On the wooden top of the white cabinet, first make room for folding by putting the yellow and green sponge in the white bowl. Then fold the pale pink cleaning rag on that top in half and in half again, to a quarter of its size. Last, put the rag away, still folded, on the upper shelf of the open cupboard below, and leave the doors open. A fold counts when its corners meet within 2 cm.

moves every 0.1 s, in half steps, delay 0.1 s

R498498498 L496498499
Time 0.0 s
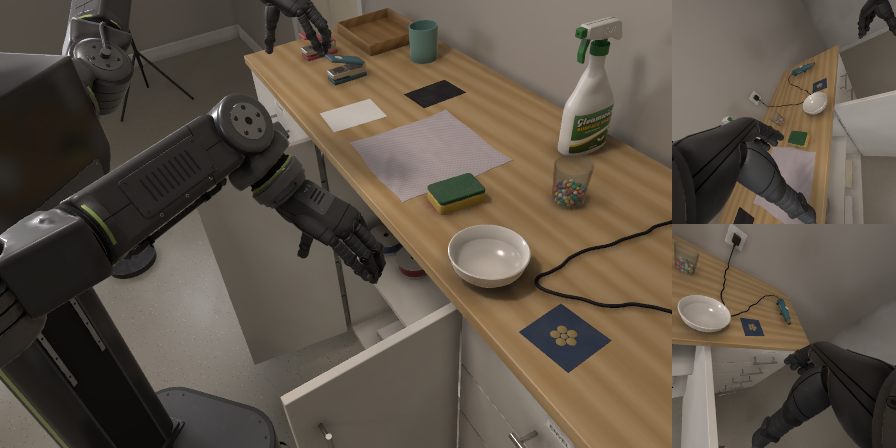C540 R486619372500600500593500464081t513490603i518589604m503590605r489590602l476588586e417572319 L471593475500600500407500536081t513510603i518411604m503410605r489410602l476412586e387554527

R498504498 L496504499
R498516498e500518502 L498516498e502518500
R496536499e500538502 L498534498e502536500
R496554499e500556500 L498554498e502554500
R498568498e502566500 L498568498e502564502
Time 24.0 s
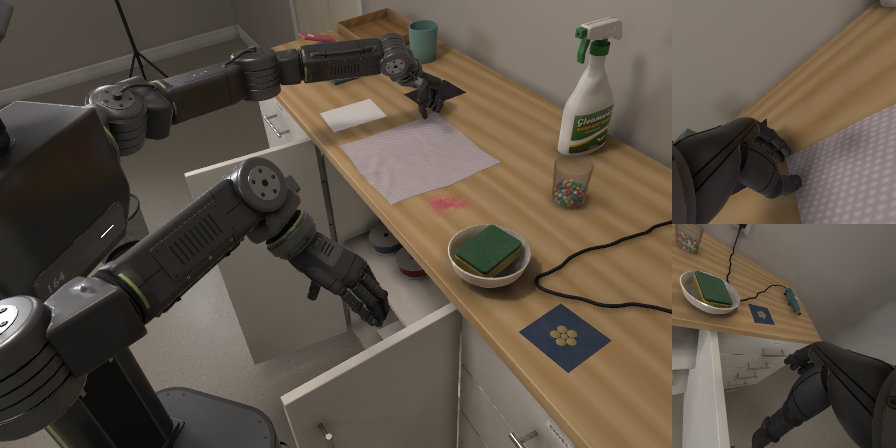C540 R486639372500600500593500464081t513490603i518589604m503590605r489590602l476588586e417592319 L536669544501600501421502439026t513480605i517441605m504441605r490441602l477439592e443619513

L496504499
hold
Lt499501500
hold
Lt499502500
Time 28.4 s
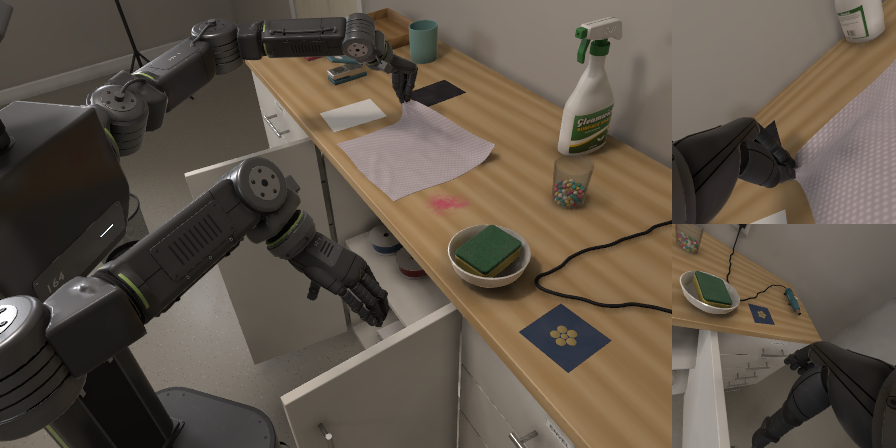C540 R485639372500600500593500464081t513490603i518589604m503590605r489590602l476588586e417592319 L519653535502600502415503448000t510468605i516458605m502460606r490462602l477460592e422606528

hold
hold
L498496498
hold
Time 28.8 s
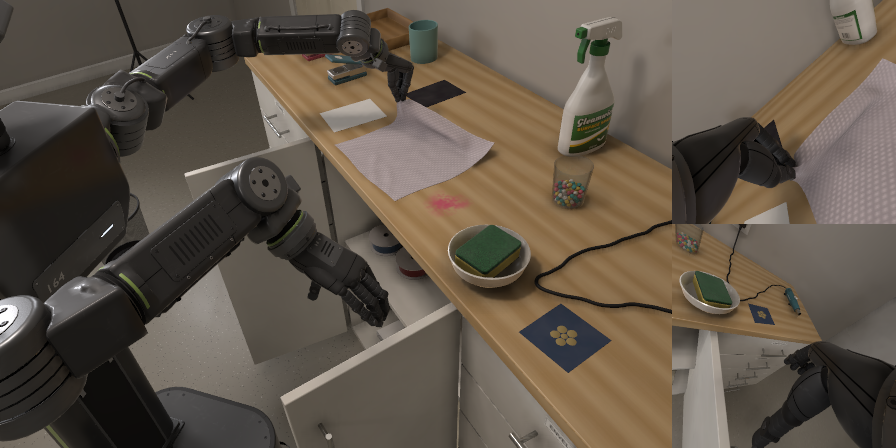C540 R486639372500600500593500464081t513490603i518589604m503590605r489590602l476588586e417592319 L519653535501600502414502449000t510468605i516458605m502460606r490462602l477460592e422606528

hold
hold
hold
hold
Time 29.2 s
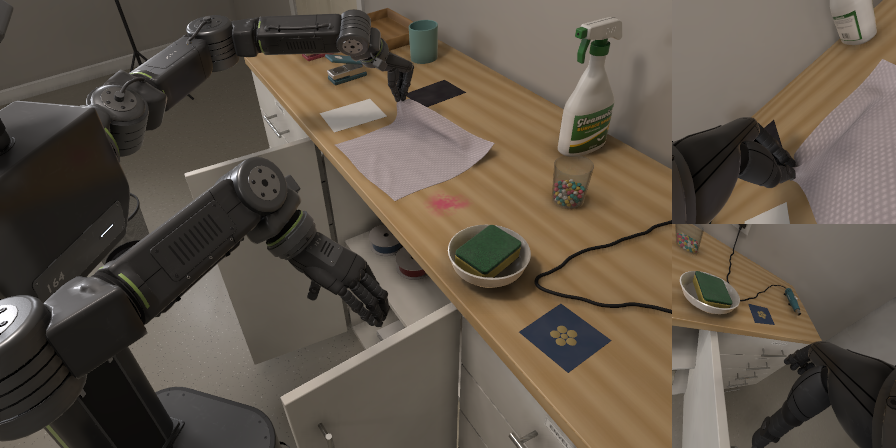C540 R486639372500600500593500464081t513490603i518589604m503590605r489590602l476588586e417592319 L519652535501600501414502449000t510468605i516458605m502460606r490462602l477460592e422606528

hold
L492496499
L471488497500504500500
L446480495500510500500
L419478488500516500500
L399482481498520500500
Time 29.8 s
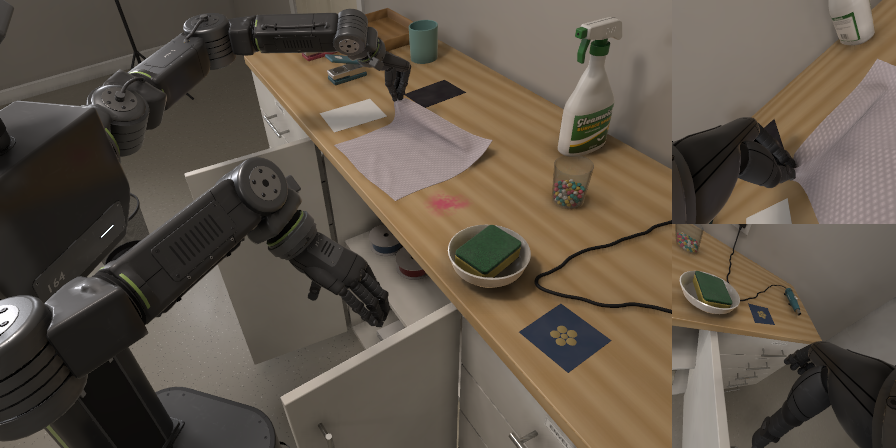C540 R486639372500600500593500464081t513490603i518589604m503590605r489590602l476588586e417592319 L516652535501600501413502450000t510468605i516458605m502460606r490462602l477460592e419604529

L391500468498522500500
L392520460496522503500e409458514
L401542458496522503500e424466507
L414558460496520503500e440478504
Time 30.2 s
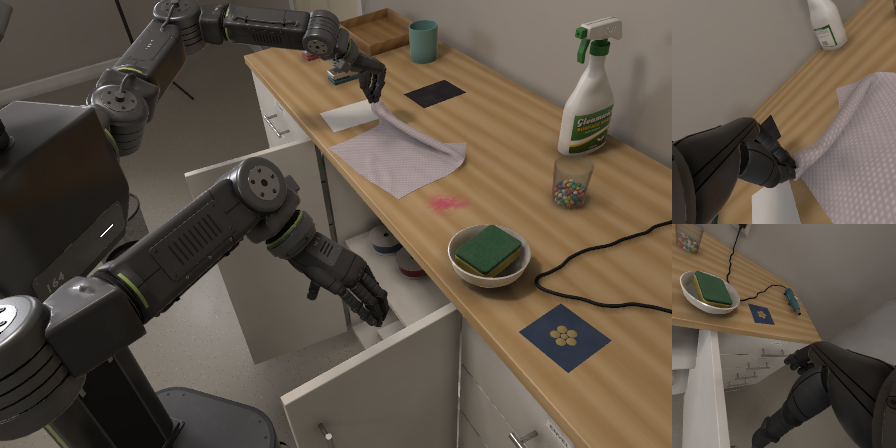C540 R485639372500600500593500464081t513490603i518589604m503590605r489590602l476588586e417592319 L501651531502600502409502460000t510468605i516458605m502460606r490462602l477460592e405596532

L429568468496518503500
L445570473498516502500
L458564481498514502500
L469552485498512502500
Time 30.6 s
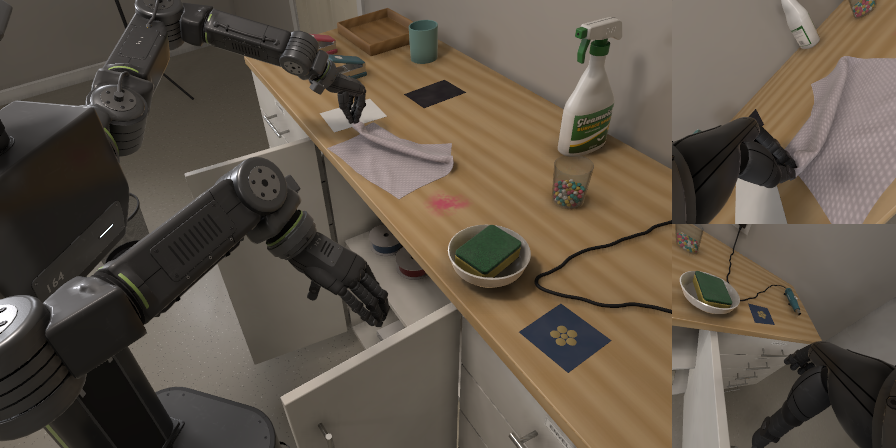C540 R486639372500600500593500464081t513490603i518589604m503590605r489590602l476588586e417592319 L490660526501600500405501469000t510468605i516458605m502460606r490462602l477460592e397593533

L480534489t504489496i501505498m501501498r499496500l499496500
L489518494t503499498i502496500m500493499r499490501l498488501
L493506497500502500500t503506499i501488501m500488499r500488500l499484501
Lt502508500i500486501m501488500l500489500
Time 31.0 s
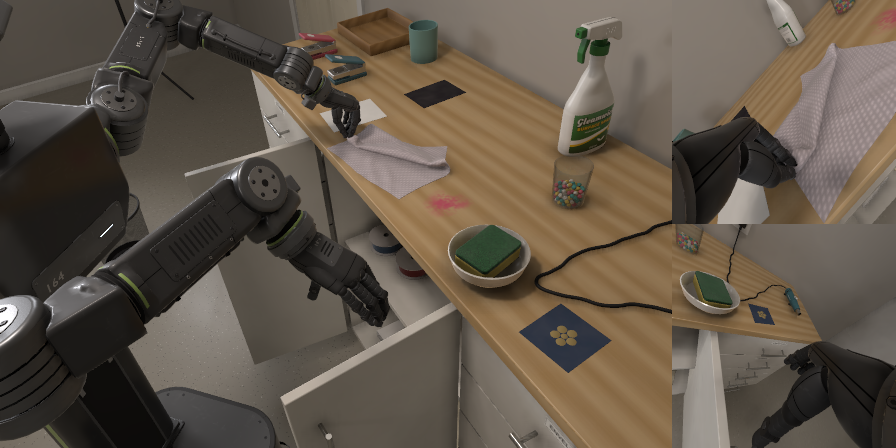C540 R486639372500600500593500464081t513490603i518589604m503590605r489590602l476588586e417592319 L487667524500600500404500474000t511468604i518456605m502456605r489456603l475453592e396593533

Li500490500r500492499l501495499
Li500497499m501497500r500495500l502498499
Lt500501500i500501499
hold
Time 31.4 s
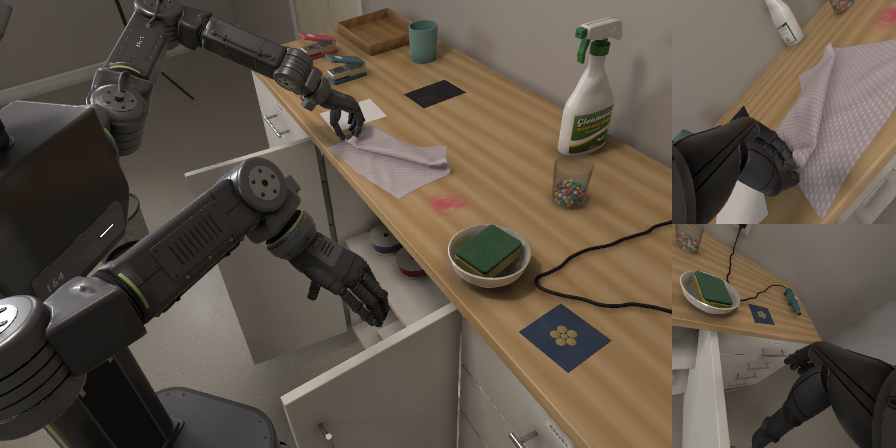C540 R486639372500600500593500464081t513490603i518589604m503590605r489590602l476588586e417592319 L486667524500600500403500474017t513475604i518445606m503446605r489447602l476445592e396593533

hold
L498480498500494500500t500503500i500497500m500497500r500496500l500496500
L500458498500486500500t500505500i500495500m500495500r500495500l500495500
L511430494500472500500i500496500
L530416487502462498500
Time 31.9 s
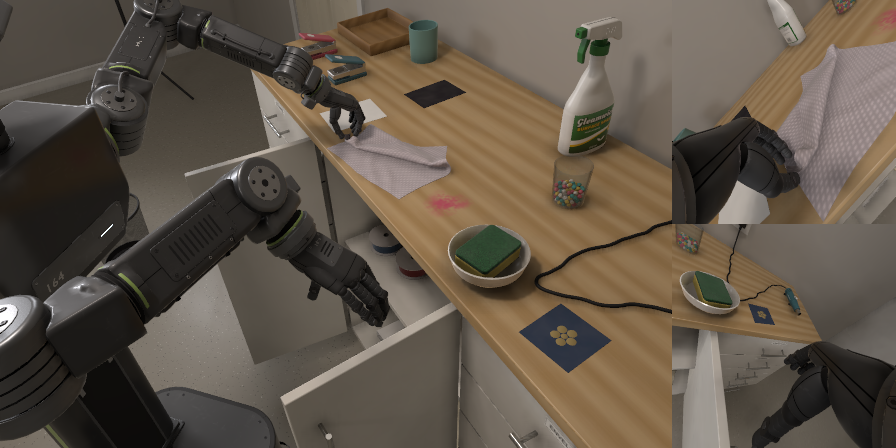C540 R486639372500600500593500464081t513490603i518589604m503590605r489590602l476588586e417592319 L487665524500600500404500472021t513477604i518444605m503444605r489443602l477442592e395592533

L563430477502454498500
L593456465502452498500
L617482459502452500500
L628496453502452500500
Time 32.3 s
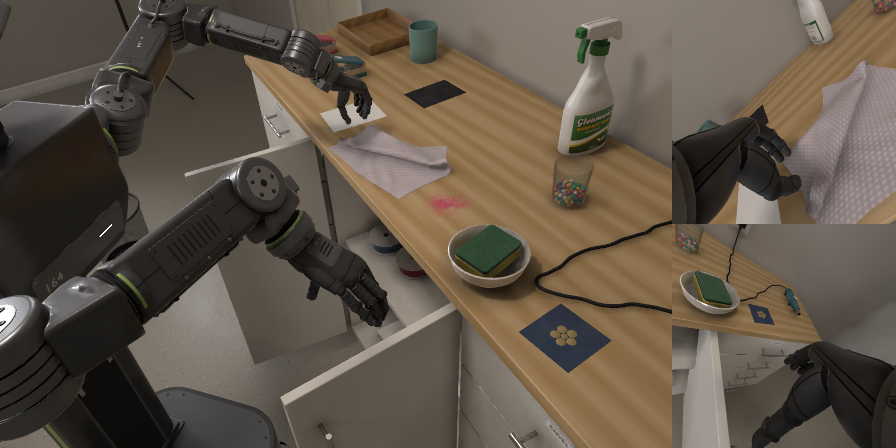C540 R485639372500600500593500464081t513490603i518589604m503590605r489590602l476588586e417592319 L494655522501600500412501453026t513480604i518442605m503441605r489441602l477440592e402595533

L631502451502452498500
L630506451500454498500e655586432
L614506454500460498500e638562427
Re500500502 L597504461502466498500e617518427
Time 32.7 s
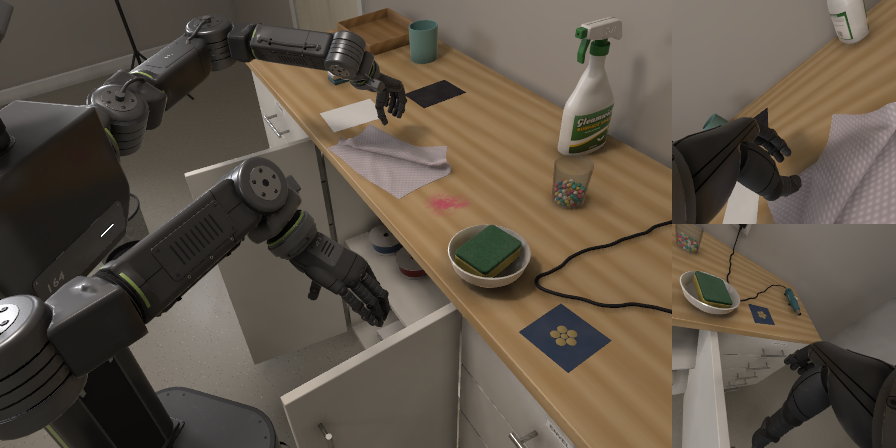C540 R486639372500600500593500464081t513490603i518589604m503590605r489590602l476588586e417592319 L514654516500600500426501432026t513480604i518442605m503441605r489441602l477440592e424607527

L579500466504472497500e598492432
L565492477506476497500e579480440
L550490483506482497500e560482451
Le541488466
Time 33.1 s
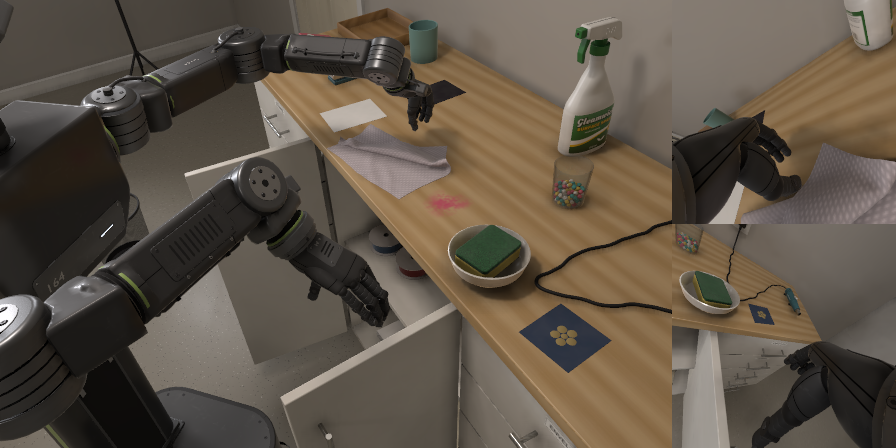C540 R486639372500600500593500464081t513490603i518589604m503590605r489590602l476588586e417592319 L527656510500600500439500421026t513480604i518442605m503441605r489441602l477440592e440610517

L515496493502494498500
hold
hold
hold
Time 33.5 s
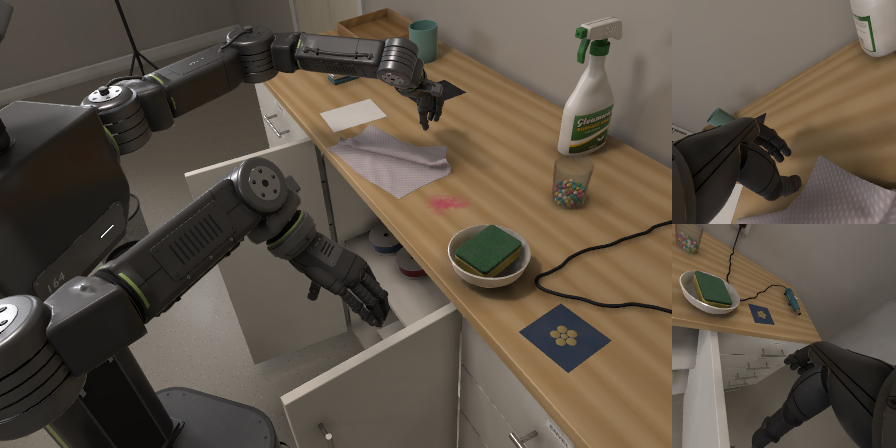C540 R486639372500600500593500464081t513490603i518589604m503590605r489590602l476588586e417592319 L531655509501600501443501418026t513480604i518442605m503441605r489441602l477440592e444608513

L500500498
L508516490500498500500
L517536483500494500500
L524554475500492500500
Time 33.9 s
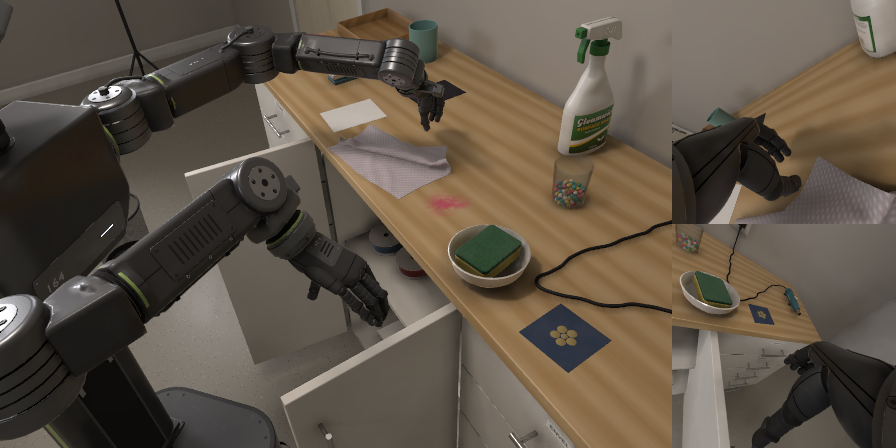C540 R486639372500600500593500464081t513490603i518589604m503590605r489590602l476588586e417592319 L532656509501600501443502418026t513480604i518442605m503441605r489441602l477440592e445608512

L524564475502492500500
L517562483
L508552490502496498500
L501534496500498498500
